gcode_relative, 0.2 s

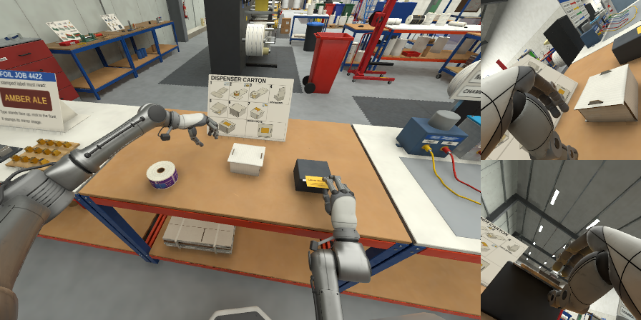R 482 -336 944, 93 -17 -32, 31 -5 95, 30, tips 15 27 134, 26 74 136, 7 74 135, -11 43 71. L 735 61 988, 14 -40 -91, -31 85 -42, 51, tips 11 -5 133, 25 -72 135, 6 -72 136, -10 -56 129. Base. Camera 136 -7 1427, 72 -7 -69, -9 -100 0

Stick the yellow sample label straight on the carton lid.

T1 G91 G1 X-0.7 Y-0.8 Z0.5 A0.0 B-0.4 C-0.3 S30.1
T2 G91 G1 X-0.1 Y0.4 Z0.1 A0.0 B0.0 C0.0 S51.1
